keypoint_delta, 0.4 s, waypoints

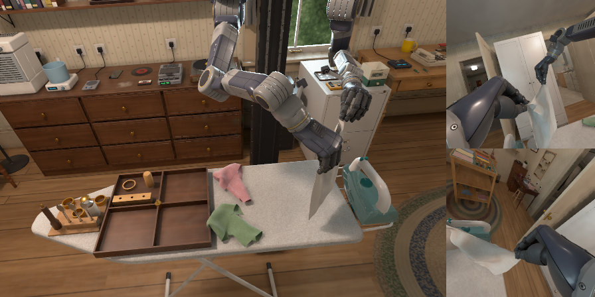R 238 475 505, 18 98 7, 83 -11 -55, 0, tips 14 44 125, 21 52 126, 4 50 127, -12 47 122, -28 49 109. L 363 478 718, -41 61 -68, -10 71 69, 0, tips 15 -41 125, 23 -50 126, 4 -49 127, -13 -47 122, -28 -49 109. Base. Camera 1649, -3 64 77, 100 5 0

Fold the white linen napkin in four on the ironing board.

R505504496500501496501501497t503521492i498486495m501492496r500500500l500500500 L512517505500479481493473488t502479492i497512495m500508496r500499500 B500500500
